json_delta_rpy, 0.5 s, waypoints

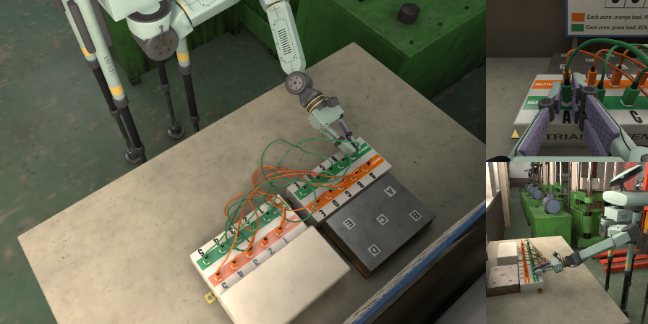R 823 273 93, 98 0 -21, 0 -100 0, 13. Base. Camera 1114 -344 1009, -41 32 -86, 60 80 1

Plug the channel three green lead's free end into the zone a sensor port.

{"arm": {"position": {"x": -0.2, "y": 0.0, "z": -12.5}, "rotation": {"roll": 0.0, "pitch": 1.1, "yaw": 0.0}, "grip": 0.00}}
